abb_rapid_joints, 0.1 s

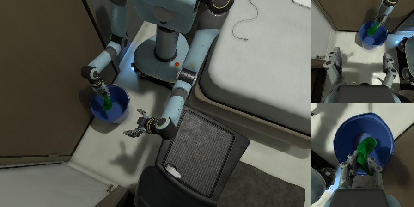R joints 36 3 98 12 -100 -44, 566 -219 361, 15 16 -98, 73 -69 0, 13. L joints 67 -2 73 46 -107 -70, 680 61 557, 0 -71 -71, -100 0 0, 104. Torso joints 45. Camera 781 216 1263, -31 -12 -94, -38 93 1
T_ROB_R: MoveAbsJ [35.5,2.7,98.2,12.2,-100.3,-43.7], vmax, fine, tool0;
T_ROB_R: g_MoveTo 13.1;
T_ROB_L: MoveAbsJ [67.2,-2.2,73.1,46.2,-107.3,-70.4], vmax, fine, tool0;
T_ROB_L: g_MoveTo 103.5;
Set_torso [45.2];

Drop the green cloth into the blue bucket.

T_ROB_R: MoveAbsJ [35.6,2.6,98.2,12.1,-100.3,-43.2], vmax, fine, tool0;
T_ROB_R: g_MoveTo 53.4;
